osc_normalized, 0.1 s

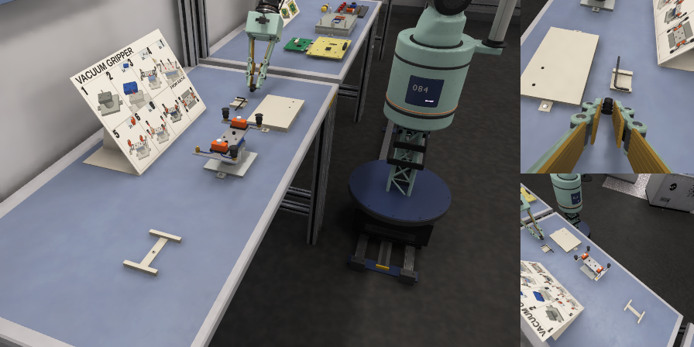R 454 -588 53, 57 3 -82, 6 -100 1, 21. Base. Camera 1777 -49 682, -75 -29 -59, -36 93 0

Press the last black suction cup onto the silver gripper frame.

[0.001, -0.005, 0.008, 0.000, 0.000, 0.000, 1.00, 0.000, 0.000, 0.000]
